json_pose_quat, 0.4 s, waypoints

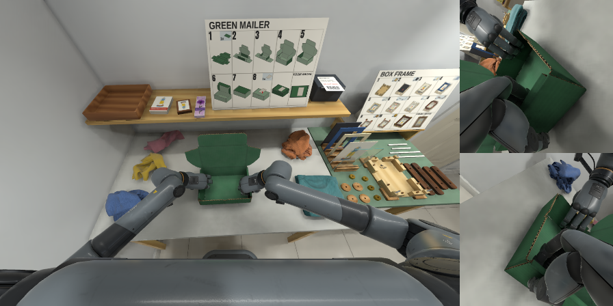R 404 -90 49, 18 -12 -98, 1 99 -12, 4, tips 15 38 121, 24 57 122, 6 59 122, -14 59 120. L 443 137 35, 38 5 -92, -6 100 2, 26, tips 17 -25 123, 25 -68 125, 6 -68 124, -14 -68 121. Base. Head 0 53. Camera 123 0 715, 60 0 -80, 0 -100 0
{"right": {"position": [0.404, -0.090, 0.049], "rotation": [0.093, -0.001, 0.994, -0.060], "gripper": 0.004, "thumb": [0.015, 0.038, 0.121], "index": [0.024, 0.057, 0.122], "middle": [0.006, 0.059, 0.122], "ring": [-0.014, 0.059, 0.120]}, "left": {"position": [0.443, 0.137, 0.035], "rotation": [0.196, -0.028, 0.980, 0.018], "gripper": 0.026, "thumb": [0.017, -0.025, 0.123], "index": [0.025, -0.068, 0.125], "middle": [0.006, -0.068, 0.124], "ring": [-0.014, -0.068, 0.121]}, "base": [0.000, 0.000, 0.000], "head": [0.000, 0.926]}

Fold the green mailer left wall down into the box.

{"right": {"position": [0.400, -0.091, 0.042], "rotation": [0.087, -0.001, 0.994, -0.062], "gripper": 0.000, "thumb": [0.021, 0.068, 0.106], "index": [0.023, 0.043, 0.116], "middle": [0.006, 0.055, 0.120], "ring": [-0.014, 0.056, 0.119]}, "left": {"position": [0.456, 0.137, 0.040], "rotation": [0.327, -0.037, 0.944, -0.018], "gripper": 0.025, "index": [0.026, -0.066, 0.124]}}
